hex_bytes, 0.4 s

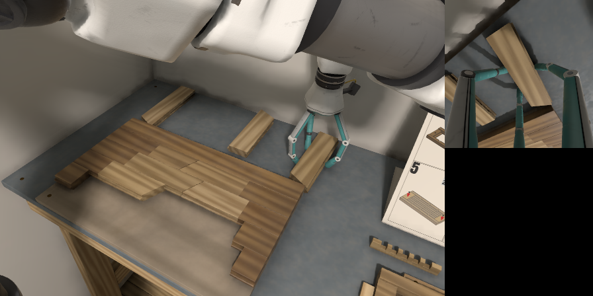R 230 550 623, 0 100 0, -5 0 -100, 64, tips 0 -32 198, 39 24 200, -31 20 199. Base. Camera 563, 2 65 76, 100 -3 0

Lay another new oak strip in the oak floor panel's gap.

7EF7FE61A807801839B88800800800800800800800800800800800800
